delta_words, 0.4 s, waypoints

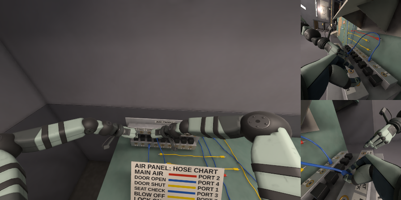R 39 571 392, 7 89 44, -100 5 8, 2, tips 11 27 105, 13 46 106, 6 37 55, -9 35 48. L -109 541 378, 5 86 50, -99 0 10, 16, tips 12 -19 104, 13 -60 106, 5 -36 62, -9 -34 55. Base. Camera 1593, 0 58 82, 100 0 0

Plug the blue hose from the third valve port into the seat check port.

R left 1 up 4 near 1 tipaway 1 tipright 1 close 2t502509497i501491497m500500500r500500500 L right 0 tipaway 0 close 1t500499500i500500500m500500500r500500500 B500500500
